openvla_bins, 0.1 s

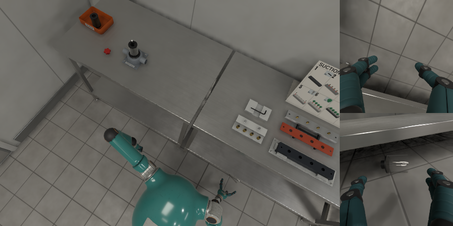R 528 665 1871, 65 -39 65, 67 70 -25, 126, tips 0 -75 145, 12 74 146, -12 74 146. L -301 312 1791, -5 39 92, -98 -20 4, 81, tips 0 50 145, 12 -49 147, -12 -48 146. Base. Camera 2088, 4 -38 -92

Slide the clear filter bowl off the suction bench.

136 126 144 128 126 128 255 128 128 128 128 128 128 128 128 128 128 128 128 128 128 128 165 128 128 128 128 128 128 128 128 128 128 128 128
